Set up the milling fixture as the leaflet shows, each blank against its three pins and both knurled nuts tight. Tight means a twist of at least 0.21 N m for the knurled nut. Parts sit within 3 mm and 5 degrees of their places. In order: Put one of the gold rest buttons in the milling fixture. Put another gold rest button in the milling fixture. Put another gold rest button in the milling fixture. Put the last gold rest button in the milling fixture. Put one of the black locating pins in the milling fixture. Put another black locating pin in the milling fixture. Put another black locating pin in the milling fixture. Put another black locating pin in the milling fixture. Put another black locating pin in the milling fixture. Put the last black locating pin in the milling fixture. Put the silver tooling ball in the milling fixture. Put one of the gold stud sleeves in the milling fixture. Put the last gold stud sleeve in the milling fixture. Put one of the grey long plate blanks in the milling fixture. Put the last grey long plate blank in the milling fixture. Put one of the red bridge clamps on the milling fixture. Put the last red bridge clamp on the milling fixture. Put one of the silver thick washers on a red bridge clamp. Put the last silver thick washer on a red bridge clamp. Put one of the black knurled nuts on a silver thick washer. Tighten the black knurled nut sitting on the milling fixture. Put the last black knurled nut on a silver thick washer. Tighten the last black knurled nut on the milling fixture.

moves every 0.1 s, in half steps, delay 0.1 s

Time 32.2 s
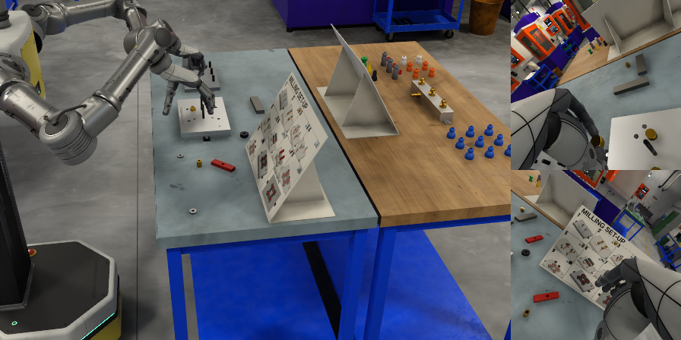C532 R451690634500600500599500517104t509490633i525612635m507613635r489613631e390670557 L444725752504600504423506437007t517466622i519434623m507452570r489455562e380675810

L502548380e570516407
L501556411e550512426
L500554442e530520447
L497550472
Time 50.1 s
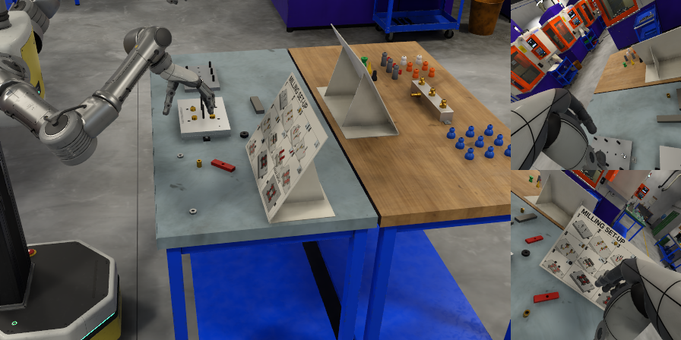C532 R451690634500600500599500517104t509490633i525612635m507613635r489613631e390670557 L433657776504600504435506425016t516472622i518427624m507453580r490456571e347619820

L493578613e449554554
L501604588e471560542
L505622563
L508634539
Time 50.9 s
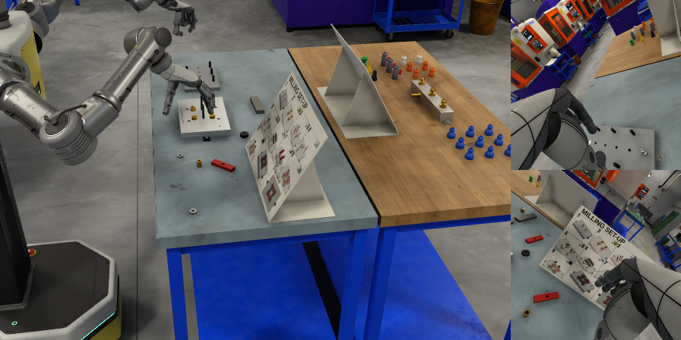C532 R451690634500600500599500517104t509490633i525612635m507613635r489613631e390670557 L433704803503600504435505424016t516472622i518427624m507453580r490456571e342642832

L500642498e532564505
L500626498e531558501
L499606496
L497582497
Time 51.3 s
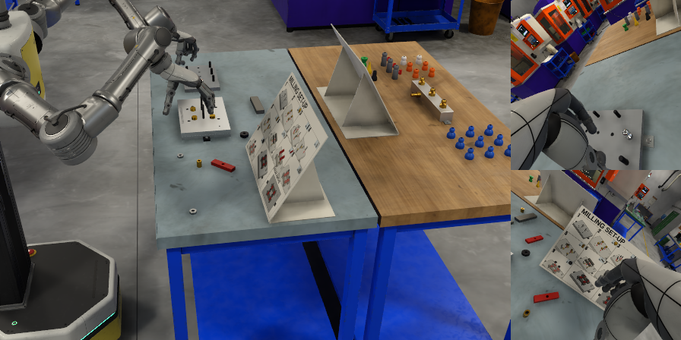C532 R451690634500600500599500517104t509490633i525612635m507613635r489613631e390670557 L433732803503600504435505425016t516472622i518427624m507453580r490456571e347653832

L497562497
L498534499
hold
hold
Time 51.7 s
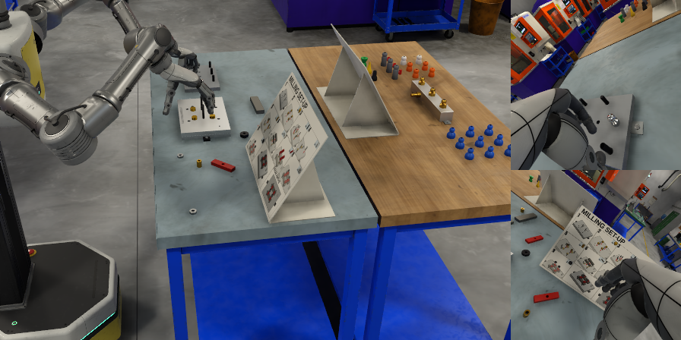C532 R451690634500600500599500517104t509490633i525612635m507613635r489613631e390670557 L433743803503600504435505424016t516472622i518427624m507453580r490456571e349659832

L498498499
hold
hold
L500498498
hold
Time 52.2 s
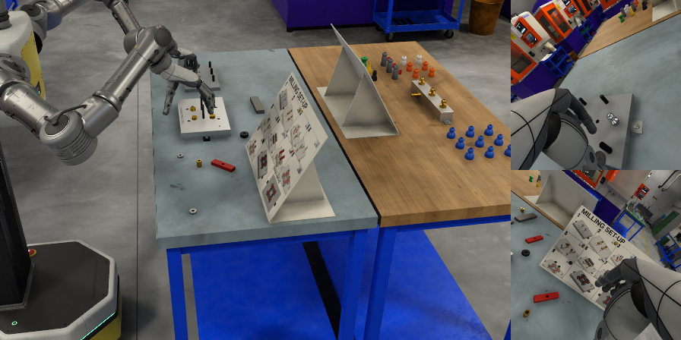C532 R451690634500600500599500517104t509490633i525612635m507613635r489613631e390670557 L433743803503600504435505425016t516472622i518427624m507453580r490456571e349659832

L500498498
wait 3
L498510499t500497500i500504499
L496522499t500498500i500503499
L496524499t500495499i501506498m500500497r500500498
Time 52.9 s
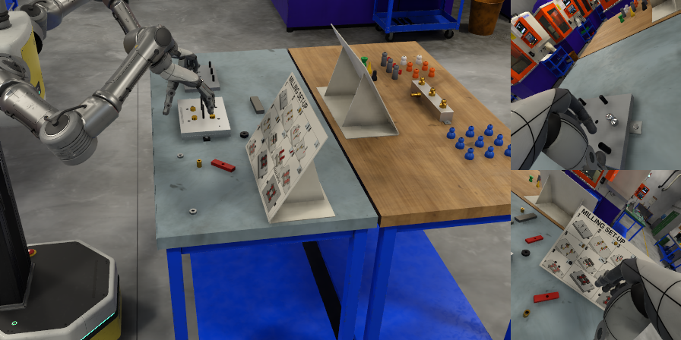C532 R451690634500600500599500517104t509490633i525612635m507613635r489613631e390670557 L433744802503600504435505425014t516471622i518428624m507453580r490456571e350660832

L498516499t500498500i500501500m499500500r500500501
L498506500t500498500i500501500r500500501
L498500500t500496499i500503499m500500499r500500498
Lt500500501i500500501m500500501r500500501
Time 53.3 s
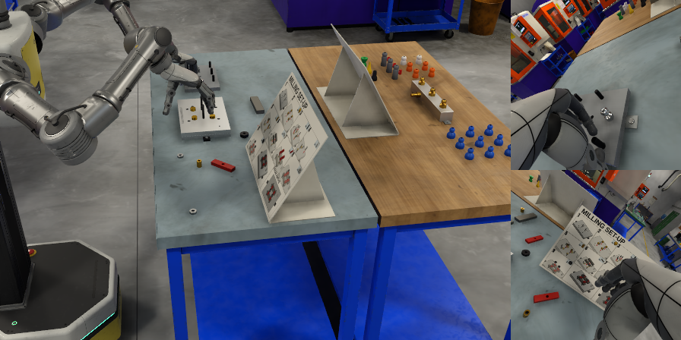C532 R451690634500600500599500517104t509490633i525612635m507613635r489613631e390670557 L433748802503600504435505424010t517468622i518431623m506453579r490456571e350662832

Li500499501r500500501
Lt500500501i500500501
Lt501495500i501505500
Lt501494500i500505500
L498500499t501494500i500505500
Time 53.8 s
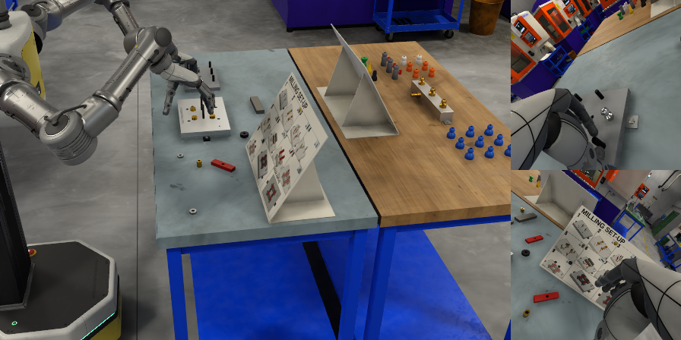C532 R451690634500600500599500517104t509490633i525612635m507613635r489613631e390670557 L433748802503600504435505425004t517464623i519434624m506454580r490456571e350662832

Lt501494500i500505500
Lt501494500i501505500
Lt501494500i500503500
L498498500t500497499i500504498m500499500r500500499
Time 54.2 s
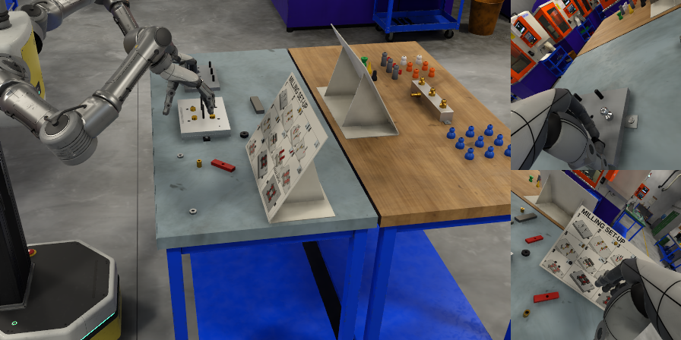C532 R451690634500600500599500517104t509490633i525612635m507613635r489613631e390670557 L433748802503600504435505425000t518459623i519436625m506454580r490456571e350662832

Lt500496497i501506496m500500497r500500497
Lt500496497m500500496
L498496500t500493498i501507497r500500497
L498486499t501493498m500500497r500500497
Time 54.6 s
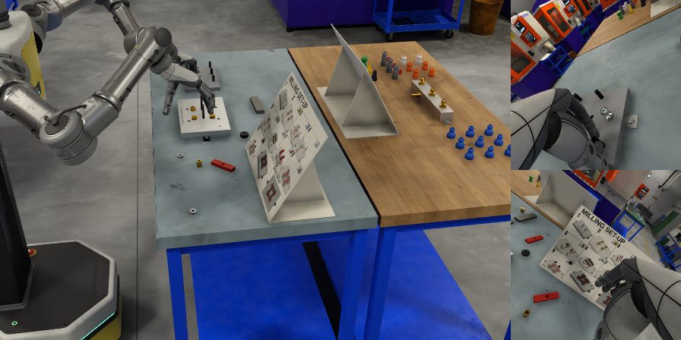C532 R451690634500600500599500517104t509490633i525612635m507613635r489613631e390670557 L433748802503600504435505425000t518459622i519438623m507453576r490456568e350662832

L500476498t501493498m500500497r500500497e503482497
L500462492
L499454478m500500497r500500497
L500452442500504500500
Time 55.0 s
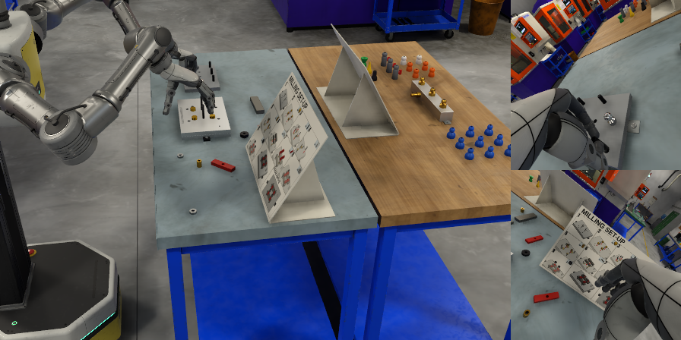C532 R451690634500600500599500517104t509490633i525612635m507613635r489613631e390670557 L433741800504600504435505425000t518459623i519437624m507453573r490456565e350657832

L505456404500508500500t500494498m500499497r500499498
L508464374500512500500e573492455
L507476358500516502500e584496447
L508486354500516502500r499499499e592506436
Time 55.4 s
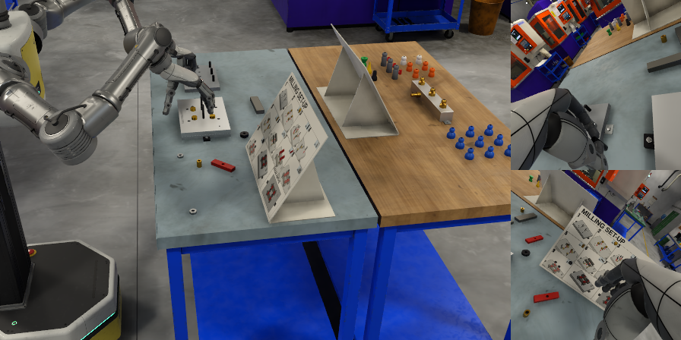C532 R451690634500600500599500517104t509490633i525612635m507613635r489613631e390670557 L435734776504600504429505430000t518459623i519437624m507452570r490455563e363656824

L507494358500514500500e592512428
L505502377500512500500e580514431
L503512403500508500500e564518441
L502518440498504500500
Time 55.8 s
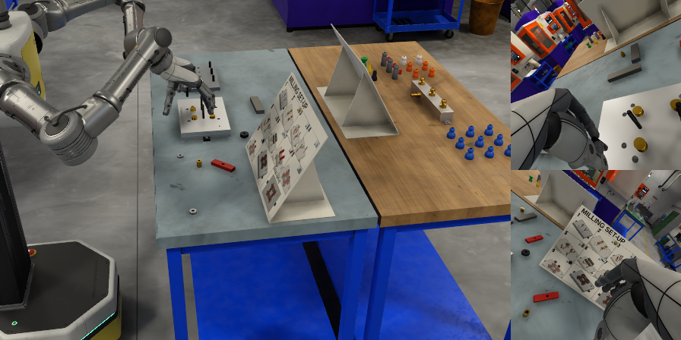C532 R451690634500600500599500517104t509490633i525612635m507613635r489613631e390670557 L437734750504600504423506436000t518459623i519437624m507452570r489455562e379659810

L499524471
L498518490
hold
hold
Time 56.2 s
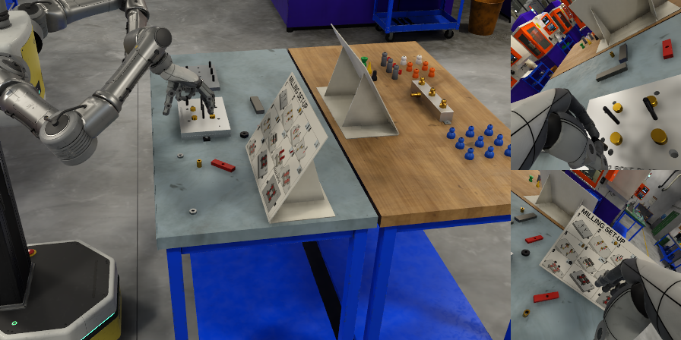C532 R451690634500600500599500517104t509490633i525612635m507613635r489613631e390670556 L437738746504600503423505437000t518459623i519437624m507452570r489455562e382662807

hold
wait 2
L497498503
hold
hold
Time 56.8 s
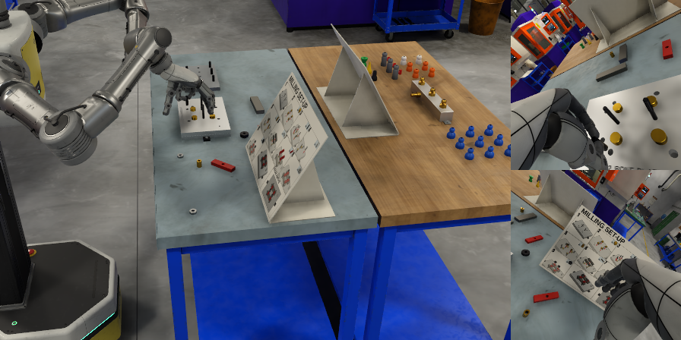C532 R451690634500600500599500517104t509490633i525612635m507613635r489613631e390670556 L437738746504600503423505437000t518459623i519437624m507452570r489455562e382662807

hold
L497506503
L497514503
L497516503
L498512500
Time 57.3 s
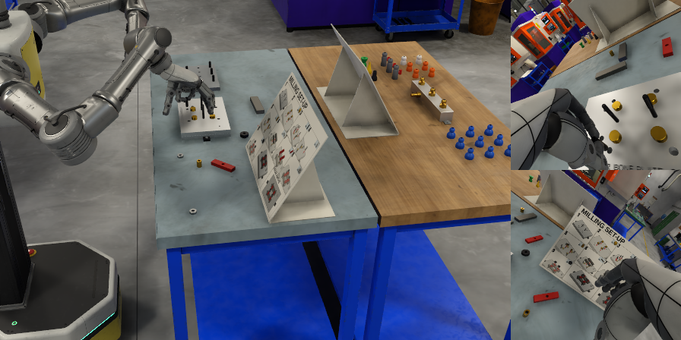C532 R451690634500600500599500517104t509490633i525612635m507613635r489613631e390670556 L437740746504600503423505437000t518459623i519437624m507452570r489455562e382663807

L498510500
L499508502
L497506503
L497504503
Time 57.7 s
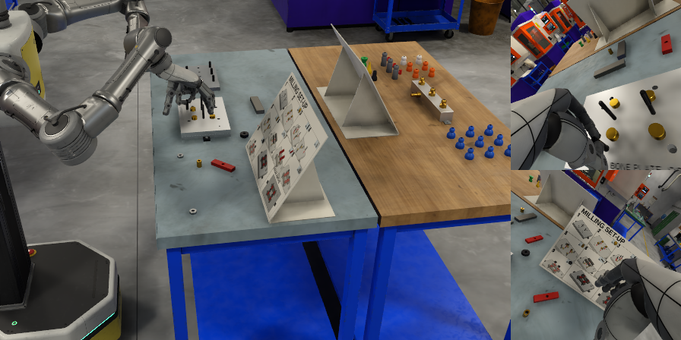C532 R451690634500600500599500517104t509490633i525612635m507613635r489613631e390670556 L437742746504600503423505437000t518459623i519437624m507452570r489455562e382665807

hold
L498500500
hold
hold
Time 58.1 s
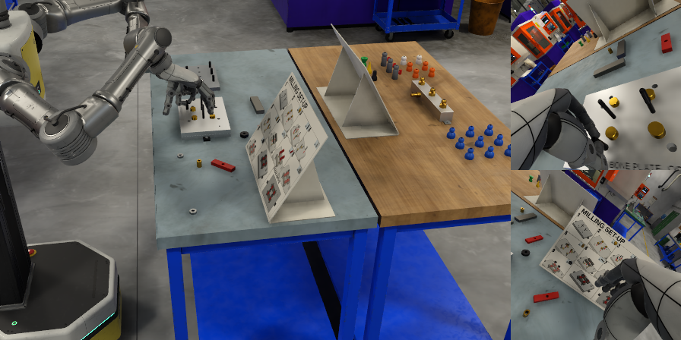C532 R451690634500600500599500517104t509490633i525612635m507613635r489613631e390670556 L437743746504600503423505437000t518459623i519437624m507452570r489455562e382665807

L499502502
L499504502
hold
hold
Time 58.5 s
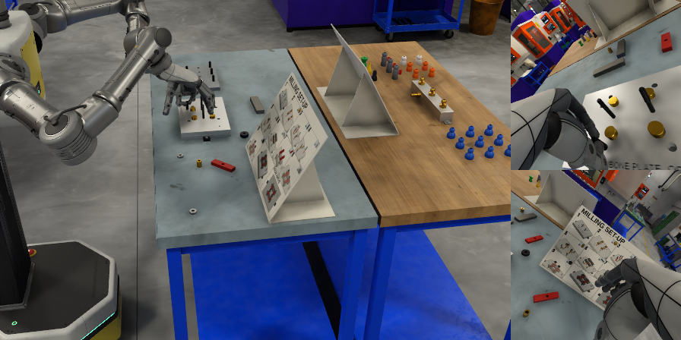C532 R451690634500600500599500517104t509490633i525612635m507613635r489613631e390670556 L437743747504600503423505437000t518459623i519437624m507452570r489455562e382666807

hold
L496506501t500497499i501503499
L496510501t500500499i500501500
L498508500t500501500i500499500
L498500500
